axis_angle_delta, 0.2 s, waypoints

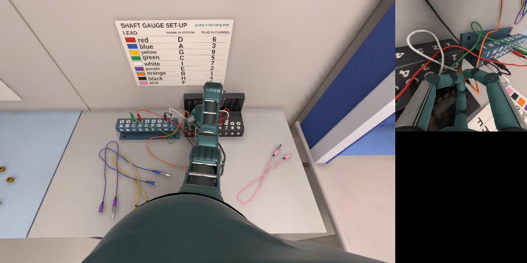R 628 -90 962, 42 49 -76, 49 58 65, 3, tips 0 -3 146, 12 7 151, -11 6 152. Base. Camera 100 -14 1646, 55 -11 -83, -20 -98 0

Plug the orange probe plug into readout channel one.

position: 0.0 0.0 -0.5; gripper: 0.0; thumb: 0.0 0.1 -0.1; index: -1.7 -1.0 -1.0; middle: 1.7 -1.0 -1.0
base: 0.0 0.0 0.0
